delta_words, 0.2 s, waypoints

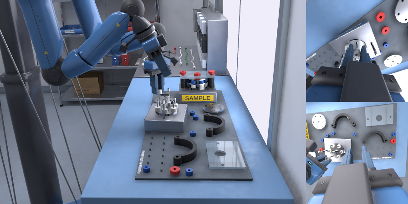R 28 296 1029, 43 90 1, 3 0 -100, 27. L -2 421 1200, -1 100 0, 75 1 66, 21. Base. Camera 560, -2 37 93, 100 5 0

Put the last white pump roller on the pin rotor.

R right 0 cw 1 L right 1 down 8 tipaway 0 close 8 B500500500
